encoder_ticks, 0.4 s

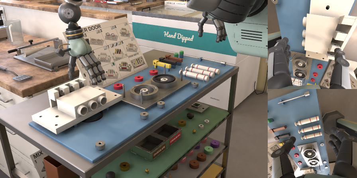R joints 127 65 -125 130 -80 11 -19, 402 -327 205, 0 0 -100, -98 18 0, 100, tips 0 -59 145, 23 58 146, 0 58 146, -23 57 147. L joints 113 34 -132 81 -70 30 -44, 574 308 166, -15 -1 -99, 99 6 -15, 126, tips 0 76 145, 23 -74 146, 0 -73 147, -23 -74 146. Torso joints 856. Base. Camera -231 934 566, 61 -68 -42, -75 -66 -4
3489,2791,630,3522,1134,2171,1830,100,0,-59,145,23,58,146,0,58,146,-23,57,147,3333,2431,543,2966,1248,2386,1546,126,0,76,145,23,-74,146,0,-73,147,-23,-74,146,856,0,0,2048

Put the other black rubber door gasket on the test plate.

3490,2791,630,3522,1134,2171,1830,100,0,-60,145,23,58,146,0,59,146,-23,58,147,3318,2431,522,2944,1265,2378,1483,126,0,75,145,23,-74,146,0,-73,147,-23,-74,146,856,0,0,2048
